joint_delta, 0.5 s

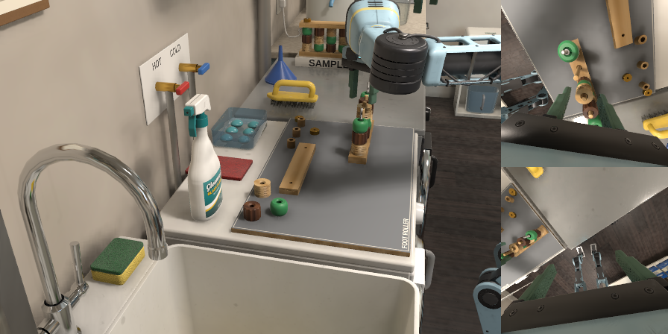R joints 132 20 -78 97 -69 106 -99, 428 -56 1173, 0 0 -100, 0 -100 0, 110. L joints 116 54 -88 114 94 -93 -41, 454 253 1002, 1 0 -100, 98 -19 1, 49. Torso joints 438. Base. Camera -92 1441 1509, 53 -69 -48, -80 -59 -3

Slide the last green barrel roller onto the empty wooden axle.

R498500499500499499499500 L513636504459505475325500 T501 B500500500
